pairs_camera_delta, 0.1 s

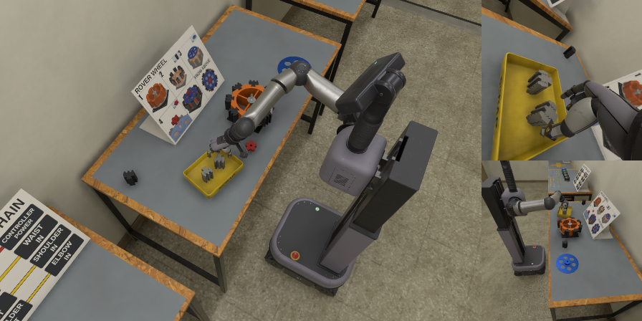R -85 -18 1412, -1 50 87, -100 0 -1, 43, tips 13 1 104, 12 77 105, 5 36 62, -8 34 55. Base. Camera 2104, 1 -50 -87

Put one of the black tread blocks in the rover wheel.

position x=+0 y=-4 z=-7 rotation rx=+0.0 ry=+0.1 rz=-0.1 grip=+1 thumb thumb_x=+0 thumb_y=+0 thumb_z=+0 index index_x=+0 index_y=+1 index_z=+0 middle middle_x=+0 middle_y=+0 middle_z=+0 ring ring_x=+0 ring_y=+0 ring_z=+0 | base forward=+0 left=+0 turn_left=+0.0
